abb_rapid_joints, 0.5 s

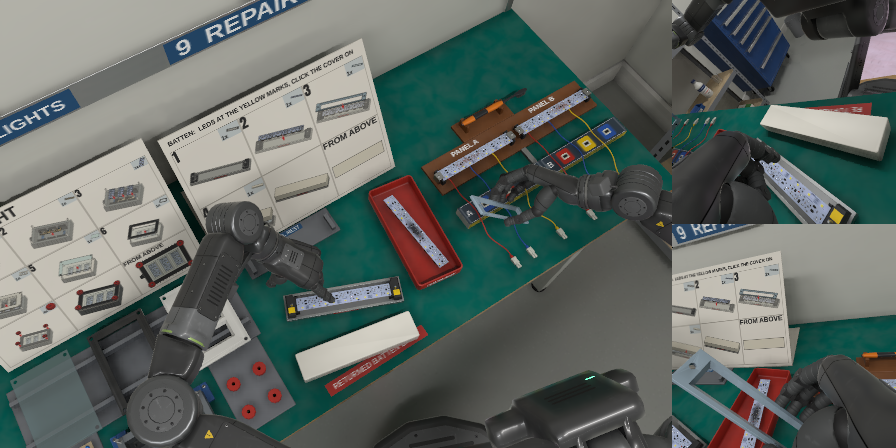R joints 83 58 -62 108 -80 49 -134, 520 -112 162, -19 73 -66, 97 26 0, 34, tips 15 22 124, 21 71 125, 4 71 126, -13 71 121, -27 67 109. L joints 110 58 -99 87 133 -90 -87, 458 275 84, -3 0 -100, 44 90 -1, 71, tips 16 12 123, 15 -105 124, 6 -44 74, -10 -40 66, -21 -39 60. Torso joints 177. Base. Camera 87 279 1191, 40 -8 -91, -18 -98 0
T_ROB_R: MoveAbsJ [83.0,57.5,-62.2,107.5,-80.4,48.8,-134.0], vmax, fine, tool0;
T_ROB_R: g_MoveTo 33.8;
T_ROB_R: Set_thumb [15.3,21.9,124.3];
T_ROB_R: Set_index [20.8,70.6,125.2];
T_ROB_R: Set_middle [3.8,70.7,125.7];
T_ROB_R: Set_ring [-12.6,70.9,121.4];
T_ROB_R: Set_little [-27.3,67.3,109.2];
T_ROB_L: MoveAbsJ [109.9,58.0,-99.0,87.1,133.2,-89.5,-87.1], vmax, fine, tool0;
T_ROB_L: g_MoveTo 70.9;
T_ROB_L: Set_thumb [15.8,11.7,123.2];
T_ROB_L: Set_index [15.4,-104.8,124.0];
T_ROB_L: Set_middle [6.4,-43.6,74.1];
T_ROB_L: Set_ring [-9.7,-39.9,65.9];
T_ROB_L: Set_little [-21.2,-39.3,59.5];
Set_torso [177.0];
Set_base [0.0,0.0,0.0];

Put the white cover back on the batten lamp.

T_ROB_R: MoveAbsJ [93.0,38.7,-73.6,115.5,-113.5,63.8,-99.8], vmax, fine, tool0;
T_ROB_R: g_MoveTo 18.7;
T_ROB_R: Set_thumb [14.3,32.9,122.3];
T_ROB_R: Set_index [20.7,65.5,124.1];
T_ROB_R: Set_middle [3.8,66.7,123.7];
T_ROB_R: Set_ring [-12.3,69.6,121.5];
T_ROB_R: Set_little [-27.2,67.2,109.2];
T_ROB_L: MoveAbsJ [112.1,73.5,-98.9,97.2,127.8,-73.8,-54.3], vmax, fine, tool0;
T_ROB_L: g_MoveTo 70.8;
T_ROB_L: Set_thumb [16.0,12.1,123.5];
T_ROB_L: Set_index [15.4,-106.0,123.9];
T_ROB_L: Set_middle [6.4,-43.1,73.7];
T_ROB_L: Set_ring [-9.7,-39.7,65.6];
T_ROB_L: Set_little [-21.4,-39.7,59.2];
Set_base [0.1,0.1,0.0];
